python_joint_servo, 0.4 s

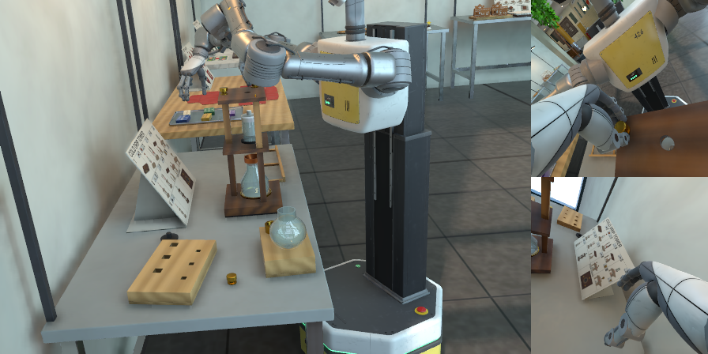R joints -35 87 50 124 99 -66 2, 441 -521 315, 0 0 -100, 92 39 0, 89, tips 10 -1 133, 26 104 135, 7 104 135, -11 44 71. L joints 99 14 -48 95 137 -99 -65, 358 -151 404, 0 0 -100, 100 0 0, 19, tips 16 -32 134, 26 -67 135, 7 -68 135, -11 -46 60. Torso joints 653. Base. Camera 1101 1451 727, -40 -85 -35, -89 45 -7
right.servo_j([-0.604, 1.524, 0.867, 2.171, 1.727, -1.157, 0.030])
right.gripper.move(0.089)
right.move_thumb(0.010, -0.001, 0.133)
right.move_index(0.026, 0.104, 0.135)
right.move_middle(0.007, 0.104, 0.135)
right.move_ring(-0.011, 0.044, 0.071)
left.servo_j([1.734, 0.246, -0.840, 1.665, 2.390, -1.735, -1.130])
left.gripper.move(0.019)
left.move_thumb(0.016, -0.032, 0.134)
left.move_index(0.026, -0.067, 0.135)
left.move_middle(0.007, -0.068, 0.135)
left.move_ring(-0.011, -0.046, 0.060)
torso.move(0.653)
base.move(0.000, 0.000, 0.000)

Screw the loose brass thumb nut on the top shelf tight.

right.servo_j([-0.605, 1.522, 0.865, 2.173, 1.725, -1.155, 0.030])
left.servo_j([1.737, 0.454, -0.919, 1.914, 2.249, -1.302, -0.595])
left.gripper.move(0.022)
left.move_thumb(0.015, -0.031, 0.135)
left.move_index(0.026, -0.068, 0.135)
left.move_middle(0.007, -0.069, 0.135)
torso.move(0.655)
